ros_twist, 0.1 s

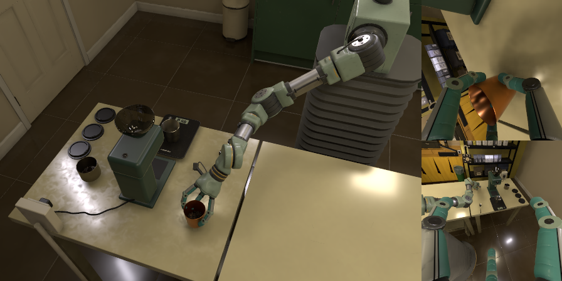R 415 -47 577, 29 82 -50, 79 -50 -36, 142, tips 0 -82 147, 71 41 147, -71 41 147. L 486 759 55, 43 56 -70, 4 -79 -61, 55, tips 0 22 147, 19 -10 147, -56 -31 147. Camera 199 1299 1111, 23 -61 -76, -95 -32 -3

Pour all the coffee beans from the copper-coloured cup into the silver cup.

right_twist: {linear: {x: 0.000, y: 0.000, z: 0.000}, angular: {x: 0.00, y: 0.00, z: 0.00}}
right_gripper: {position: 0.142}
right_thumb: {thumb_x: 0.000, thumb_y: 0.000, thumb_z: 0.000}
right_index: {index_x: 0.000, index_y: 0.000, index_z: 0.000}
right_middle: {middle_x: 0.000, middle_y: 0.000, middle_z: 0.000}
left_twist: {linear: {x: 0.053, y: -0.136, z: 0.127}, angular: {x: -0.09, y: -0.38, z: 0.10}}
left_gripper: {position: 0.041}
left_thumb: {thumb_x: 0.000, thumb_y: 0.000, thumb_z: 0.000}
left_index: {index_x: 0.000, index_y: 0.000, index_z: 0.000}
left_middle: {middle_x: 0.000, middle_y: 0.000, middle_z: 0.000}
